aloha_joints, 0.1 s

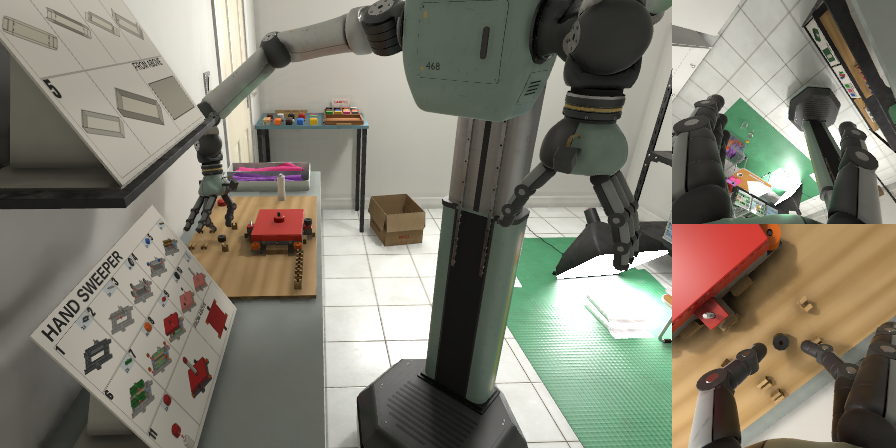R joints 55 77 -90 76 -50 14 77, 415 -554 871, 9 23 -97, 97 20 13, 39, tips 0 -29 145, 23 101 131, 0 27 147, -23 103 129. L joints -31 133 20 119 -56 23 -125, 455 359 1158, 0 0 -100, 0 -100 0, 126, tips 0 76 145, 23 -74 147, 0 -74 147, -23 -74 147. Torso joints 885. Base. Camera 1032 502 1400, -66 -63 -41, -69 72 0
[-0.535, 2.320, 0.354, 2.073, -0.984, 0.399, -2.180, 1.00, 0.000, 0.076, 0.145, 0.023, -0.074, 0.147, 0.000, -0.074, 0.147, -0.023, -0.074, 0.147, 0.956, 1.350, -1.575, 1.326, -0.866, 0.246, 1.341, 0.31, 0.000, -0.029, 0.145, 0.023, 0.101, 0.131, 0.000, 0.027, 0.147, -0.023, 0.103, 0.129, 0.885, 0.000, 0.000, 0.000]

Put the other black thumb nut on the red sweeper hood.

[-0.535, 2.320, 0.354, 2.073, -0.983, 0.399, -2.180, 1.00, 0.000, 0.076, 0.145, 0.023, -0.074, 0.147, 0.000, -0.074, 0.147, -0.023, -0.074, 0.147, 0.990, 1.356, -1.591, 1.452, -0.896, 0.006, 1.230, 0.31, 0.000, -0.030, 0.145, 0.023, 0.103, 0.129, 0.000, 0.028, 0.147, -0.023, 0.103, 0.129, 0.885, 0.000, 0.000, 0.000]
